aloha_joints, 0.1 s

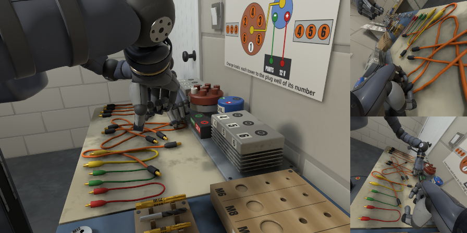R joints 35 82 -33 113 117 -74 -42, 391 -309 143, -16 6 -98, 34 94 0, 11, tips 17 28 106, 17 66 108, 6 43 74, -10 40 66, -21 39 59. L joints 49 22 -59 92 70 -67 -44, 506 -17 1, 16 -1 -99, 8 100 0, 17, tips 17 -24 106, 17 -68 108, 6 -44 75, -10 -40 66, -22 -39 58. Torso joints 706. Base. Camera 372 -721 321, 18 91 -37, 98 -21 -6
[0.853, 0.383, -1.035, 1.604, 1.216, -1.178, -0.771, 0.18, 0.017, -0.024, 0.106, 0.017, -0.068, 0.108, 0.006, -0.044, 0.075, -0.010, -0.040, 0.066, -0.022, -0.039, 0.058, 0.611, 1.423, -0.571, 1.977, 2.035, -1.285, -0.737, 0.12, 0.017, 0.028, 0.106, 0.017, 0.066, 0.108, 0.006, 0.043, 0.074, -0.010, 0.040, 0.066, -0.021, 0.039, 0.059, 0.706, 0.000, 0.000, 0.000]

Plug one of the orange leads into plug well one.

[0.859, 0.387, -1.031, 1.612, 1.221, -1.186, -0.766, 0.19, 0.017, -0.022, 0.107, 0.017, -0.068, 0.108, 0.006, -0.044, 0.075, -0.010, -0.040, 0.066, -0.021, -0.039, 0.060, 0.612, 1.421, -0.572, 1.977, 2.034, -1.286, -0.736, 0.12, 0.017, 0.028, 0.106, 0.017, 0.066, 0.108, 0.006, 0.043, 0.074, -0.010, 0.041, 0.067, -0.021, 0.039, 0.059, 0.706, 0.000, 0.000, 0.000]
